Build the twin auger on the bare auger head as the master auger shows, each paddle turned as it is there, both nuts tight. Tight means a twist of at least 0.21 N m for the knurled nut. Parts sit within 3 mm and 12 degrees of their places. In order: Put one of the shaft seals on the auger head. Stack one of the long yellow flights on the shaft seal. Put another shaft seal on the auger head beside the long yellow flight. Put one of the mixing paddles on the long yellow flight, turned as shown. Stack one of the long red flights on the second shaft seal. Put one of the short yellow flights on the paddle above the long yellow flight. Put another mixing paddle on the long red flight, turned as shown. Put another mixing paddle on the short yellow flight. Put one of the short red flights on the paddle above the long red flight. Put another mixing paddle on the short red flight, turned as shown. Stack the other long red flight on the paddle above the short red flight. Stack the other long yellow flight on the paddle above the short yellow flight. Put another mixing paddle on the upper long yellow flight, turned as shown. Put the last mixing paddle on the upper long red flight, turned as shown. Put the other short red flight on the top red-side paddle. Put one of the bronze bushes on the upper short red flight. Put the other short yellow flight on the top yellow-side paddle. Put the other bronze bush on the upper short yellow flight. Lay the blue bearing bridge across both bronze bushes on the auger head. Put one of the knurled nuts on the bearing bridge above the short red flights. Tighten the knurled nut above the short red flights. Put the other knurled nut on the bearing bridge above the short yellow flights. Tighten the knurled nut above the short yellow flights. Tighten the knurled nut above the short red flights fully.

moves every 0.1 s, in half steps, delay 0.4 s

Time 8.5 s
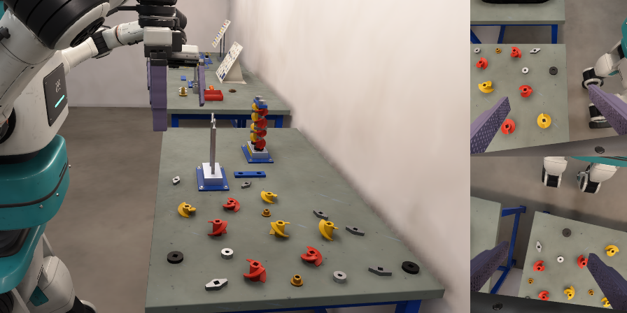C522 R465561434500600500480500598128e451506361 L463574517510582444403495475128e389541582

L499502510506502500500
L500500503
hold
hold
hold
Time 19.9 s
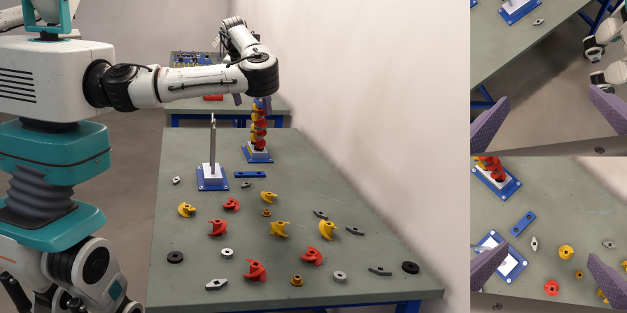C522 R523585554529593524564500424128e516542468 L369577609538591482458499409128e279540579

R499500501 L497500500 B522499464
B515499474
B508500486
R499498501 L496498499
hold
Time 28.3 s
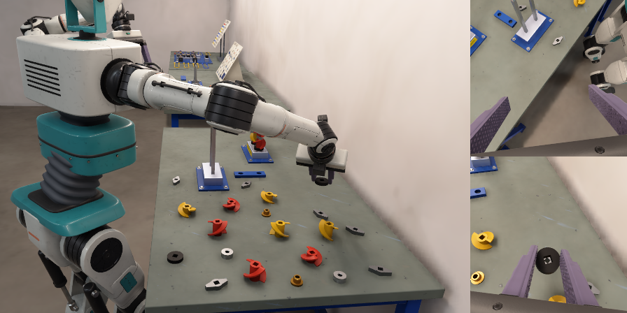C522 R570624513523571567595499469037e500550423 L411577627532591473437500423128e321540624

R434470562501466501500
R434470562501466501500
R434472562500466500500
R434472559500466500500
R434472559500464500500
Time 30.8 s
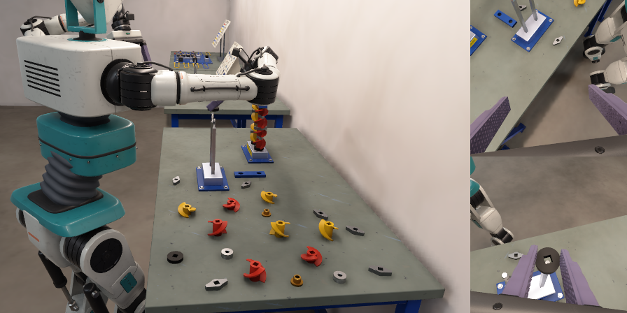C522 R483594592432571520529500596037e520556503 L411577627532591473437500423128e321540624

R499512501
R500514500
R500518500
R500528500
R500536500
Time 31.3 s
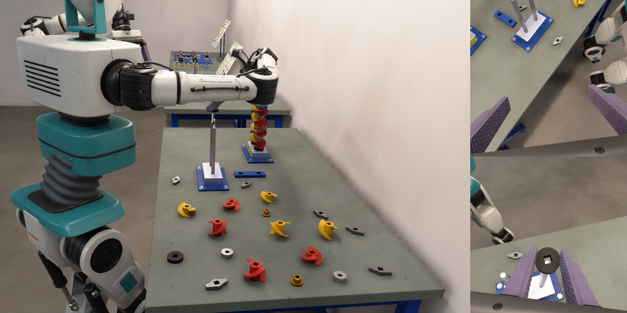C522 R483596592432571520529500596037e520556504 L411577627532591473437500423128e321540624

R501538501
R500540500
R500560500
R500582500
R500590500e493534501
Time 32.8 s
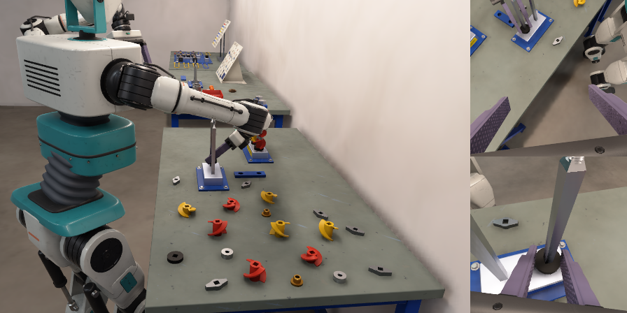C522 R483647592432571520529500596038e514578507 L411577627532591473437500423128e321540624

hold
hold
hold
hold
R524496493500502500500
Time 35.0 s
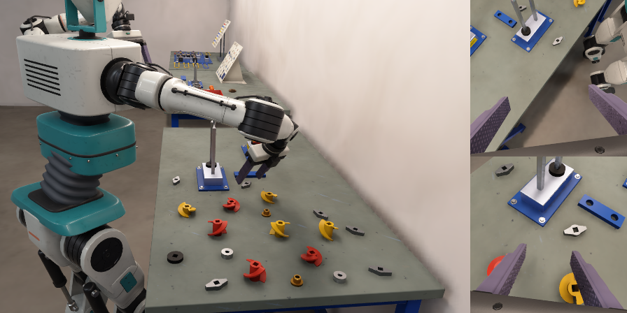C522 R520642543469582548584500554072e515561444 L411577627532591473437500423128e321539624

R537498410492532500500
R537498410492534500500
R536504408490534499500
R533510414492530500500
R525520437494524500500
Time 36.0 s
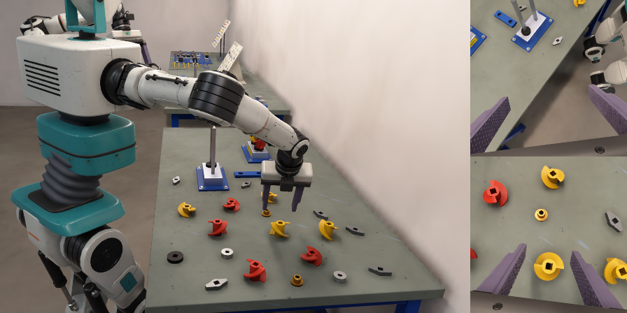C522 R539642494502590544600500496072e493545417 L411577627532591473437500423128e321539624

R500504500
R500518500
R501534501
R501542501
R501542499
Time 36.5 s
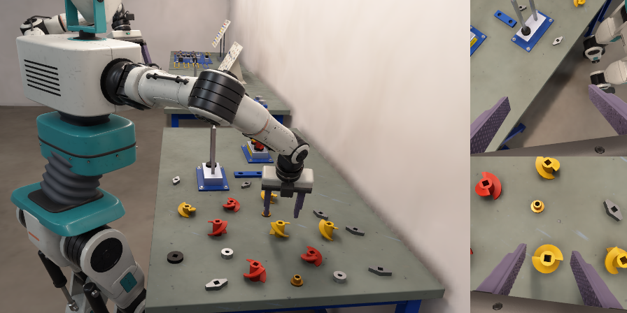C522 R540644492503591542600500493072e493544417 L411577627532591473437500423128e321539624

R500528500
R500512500
R500504500
hold
hold
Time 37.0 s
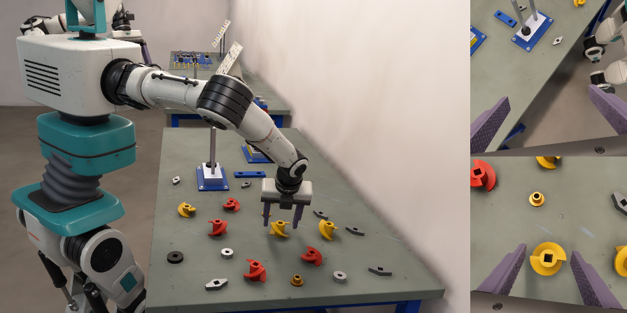C522 R540653492503591542600500493072e497547420 L411577627532591473437500423128e321539624

R499500501500500500471
hold
hold
hold
hold
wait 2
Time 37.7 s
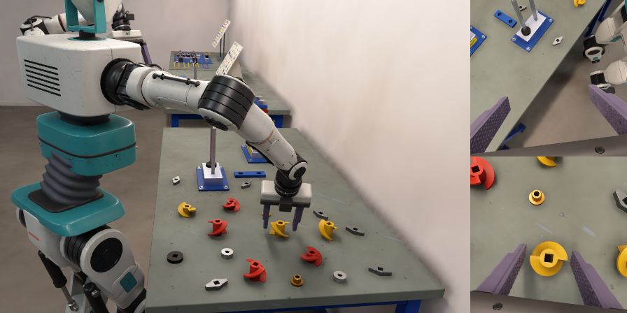C522 R540655492503591542600500493072e498547421 L411577627532591473437500423128e321539624

hold
R499474504500494500500e489502489
R493448513500486500500e482496484 Le501502501
R483432528500476500500
R473426541500468500500
R471422554500466500500
R466426556501464501500
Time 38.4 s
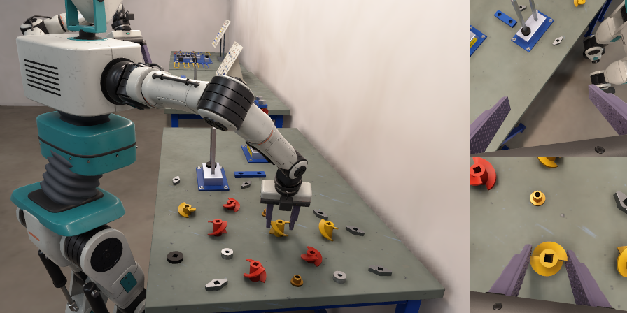C522 R540654492502591542600500493055e497548419 L411577627532591473437500423128e321539624

R466430559501464501500
R467432561500464500500
R463434562500464500500
R463434562501466501500
R463436565501466501500
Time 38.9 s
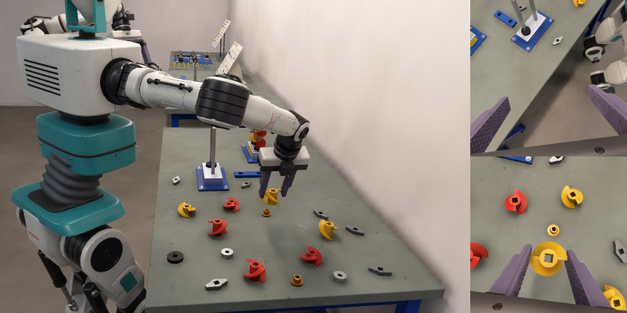C522 R533632504490591541597500523055e497547419 L411577627532591473437500423128e321540624

R463440565501464501500
R461442566499464501500
R461444569500466500500
R461450572500466500500
R460454573500464500500e543502595
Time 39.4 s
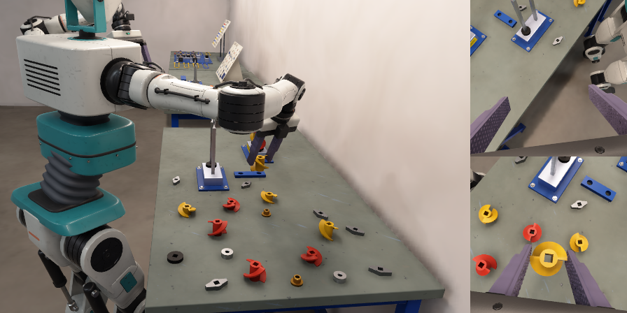C522 R523614521477591536584500555055e506552429 L411577627532591473437500423128e321540624

R458458575500464500500
R457460576501466501500
R456468577501466501500
R457472579501466499500
R456478580501466499500
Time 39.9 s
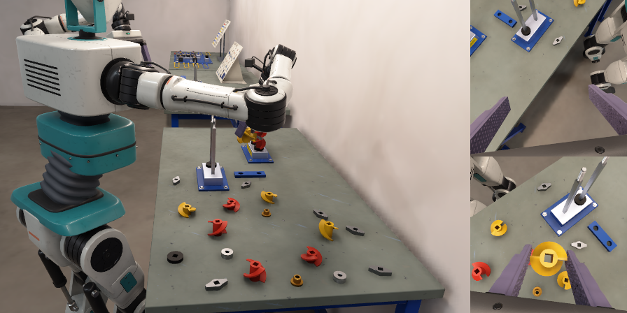C522 R512599541466591525560500580055e520556453 L411577627532591473437500423128e321540624

R456482580503466500500
R457488582501466501500
R455494583500466500500
R455502583501466499500
R457508579501466499500e455478600
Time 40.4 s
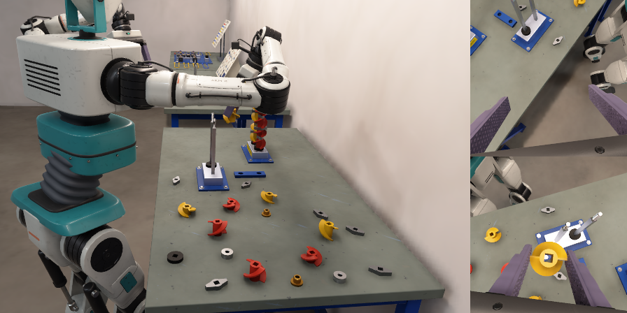C522 R499590563460591512530500595055e524554484 L411577627532591473437500423128e321540624

R467512563501472499500e460470573
R477512545501482499500
R491506523503492500500
R499504507
hold
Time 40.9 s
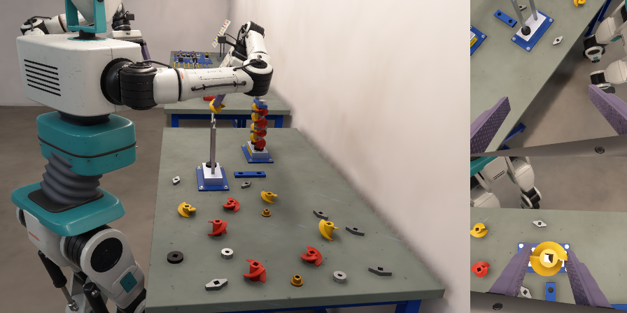C522 R487589585457590497496501600055e515551515 L411577627532591473437500423128e321540624

hold
R501504499
R500510497
R501514499
R500518500
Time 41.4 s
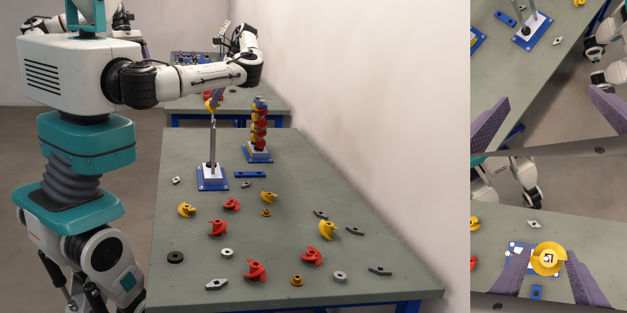C522 R484591591458590495488500599055e511548522 L411577627532591473437500423128e321540624

R500528500
R500536500
R500538500
R500540500
R500556500
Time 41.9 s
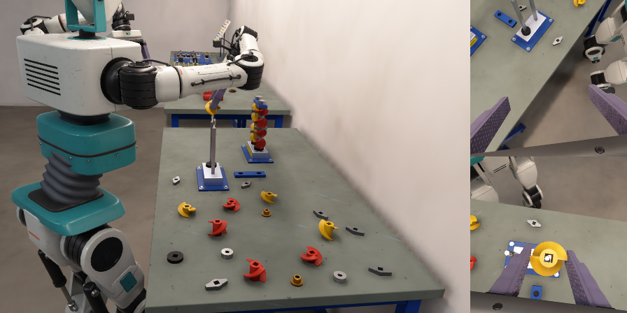C522 R484594591458590495488500599055e511550521 L411577627532591473437500423128e321540624

R500574500
R500584500
R500586500
R500584500
R500584500
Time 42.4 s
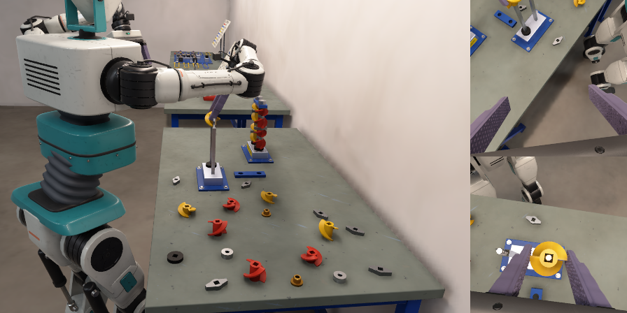C522 R484606591458590495488500599055e512556520 L411577627532591473437500423128e321540624

R500584500
R501580501
R500556500
R500528500500500497512
R500508500
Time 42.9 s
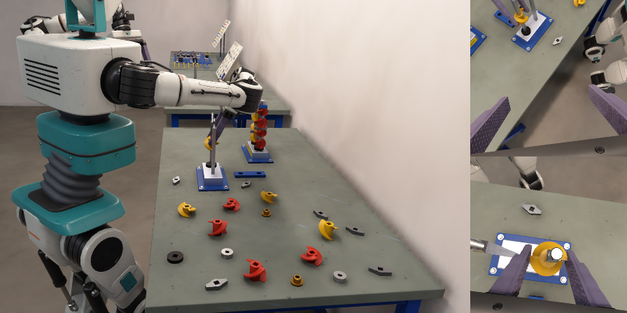C522 R484630591457590494487500599055e511567519 L411577627532591473437500423128e321540624

R500502500
hold
hold
hold
hold
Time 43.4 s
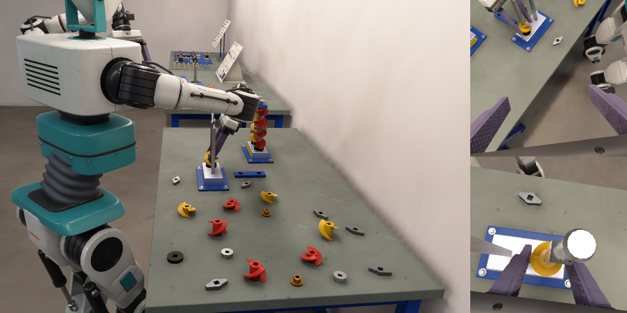C522 R484642591458591495487500599055e509573520 L411577627532591473437500423128e321540624

hold
R521484502
R542470500
R552466479500500503500
R554468450500500503491
R542480425500500503500
R526492410499500504500
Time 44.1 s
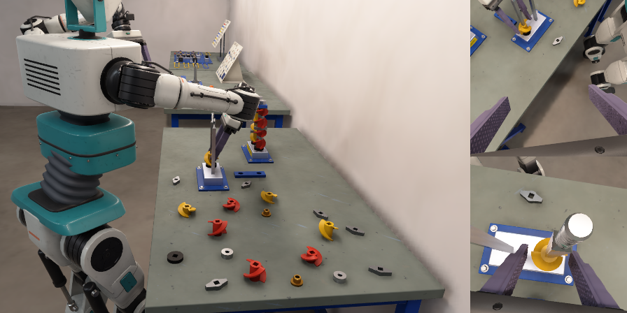C522 R487640591458591495487500599067e509572520 L411577627532591473437500423128e321540624

R514500403499500504500
R508504402499500504500
R504506401499500504500e521494407
R501508401497500506500
R499508402
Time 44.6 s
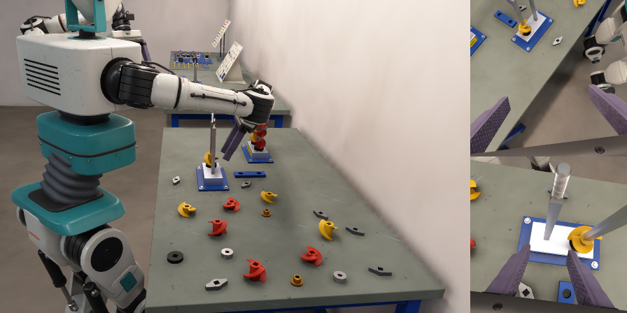C522 R498635576456590495488500599059e518570505 L411577627532591473437500423128e321540624

R494508402499500504500
R491508402499500504500
R487508404499500504500
R482508405497500506500
R480508405
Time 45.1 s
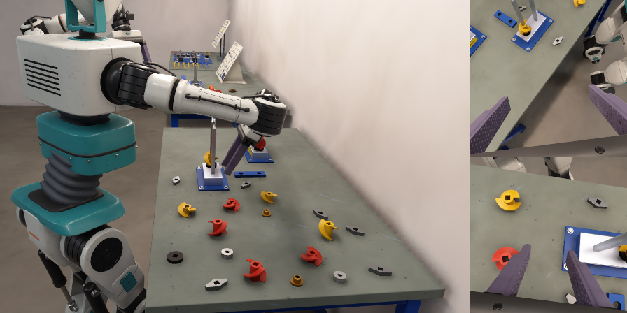C522 R499636546454588495488500599058e523569478 L411577627532591473437500423128e321540624

R475508404499500504500
R471508405500500506500
R468508408
R465508411499500504500
R463508411
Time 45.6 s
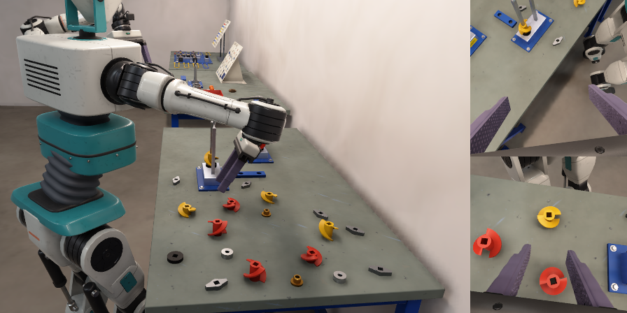C522 R494639519451587495489500599058e519565452 L411577627532591473437500423128e321540624

R460508411499500504500
R458508412499500504500e451462444
R457510413499500504500e448462450
R455512415499498504500
R455514412499498504500
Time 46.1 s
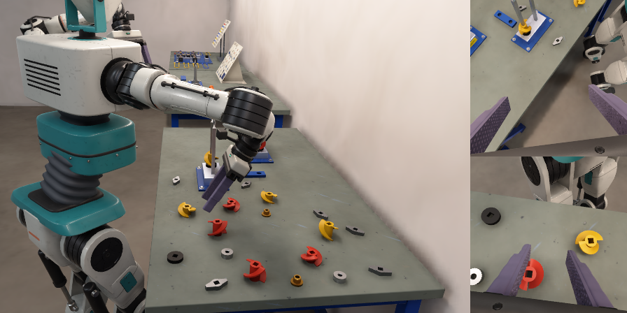C522 R485641493448585495489499599058e508554431 L411577627532591473437500423128e321540624

R457520413499500504500
R460526422
R472532443497500503500
R485534467
R494522486
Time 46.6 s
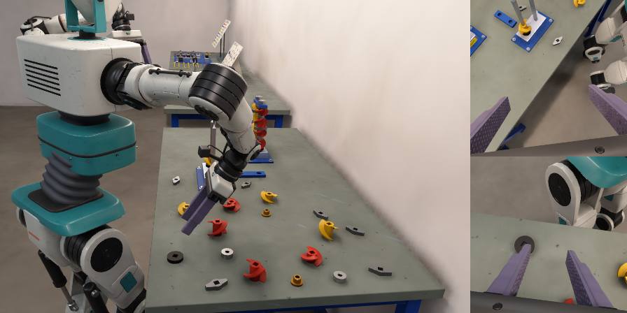C522 R472645469445583494489499599058e494542418 L411577627532591473437500423128e321540624

R499506496500500500500
hold
R501500501
R501502501
R500518503
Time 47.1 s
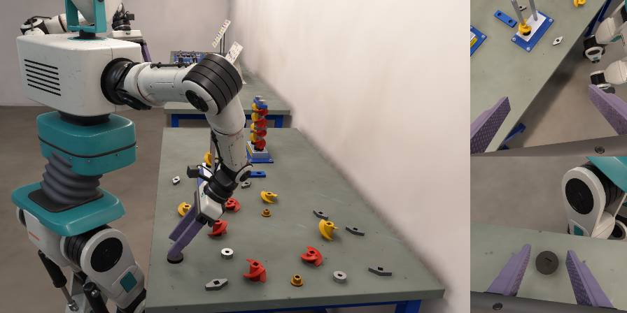C522 R467652458443582493489500599058e491538417 L411577627532591473437500423128e321540624

R499532501
R500536500
R500530500
R500516500
hold
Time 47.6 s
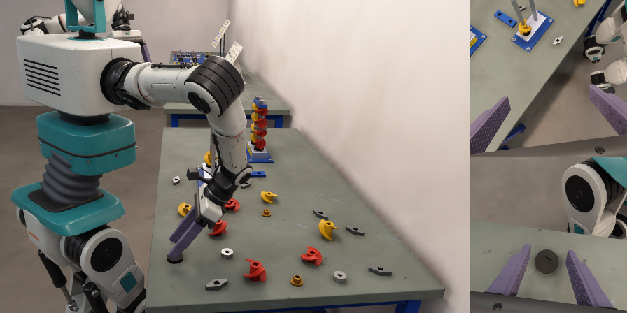C522 R467654458443582494489500599058e492539417 L411577627532591473437500423128e321540624

hold
R500500500500500500474
hold
hold
hold
hold
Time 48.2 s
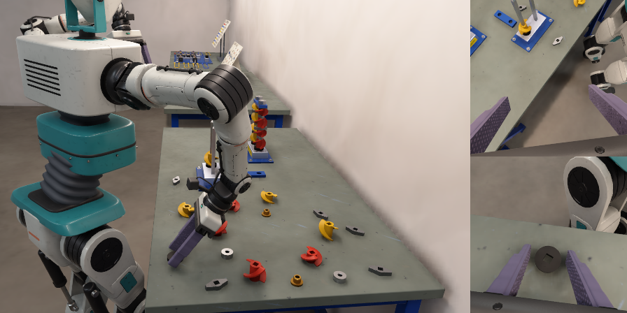C522 R467660458443582494489500599058e496543420 L411577627532591473437500423128e321540624

hold
hold
R500500500500500500494
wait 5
R501476510500506500500
R504452521500510500500e469480480
R507440544500516500500
R509434567500522500500
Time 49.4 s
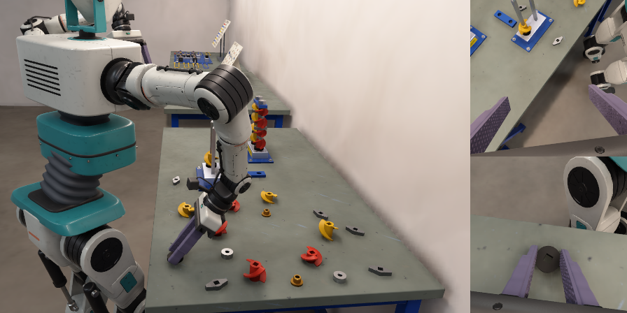C522 R467660458443582494489500599037e496543420 L411577627532591473437500423128e321540624

R512436578500524500500
R512440584501526501500
R511442585500526503500
R512442586501526501500
R513444588501526501500
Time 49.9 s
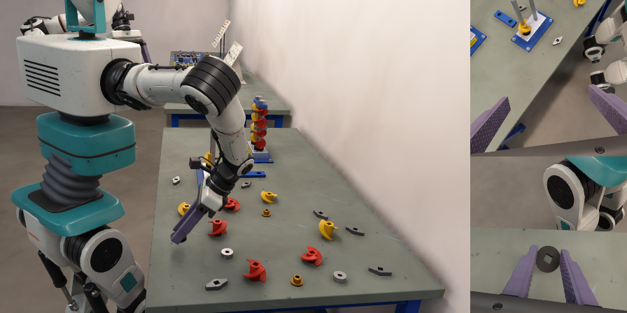C522 R468649465443582499499500600037e490539416 L411577627532591473437500423128e321540624

R513446588501524501500
R515448589501524501500
R515448589501526501500
R515448589503526500500
R516450588503526500500
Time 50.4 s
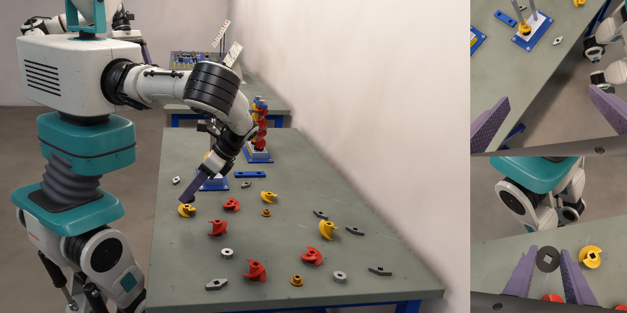C522 R472632489445582513523500597037e492541417 L411577627532591473437500423128e321540624

R516452588501526501500
R515452589500526500500
R516452591500526500500
R516454591503526500500
R516458591503526500500e543520567
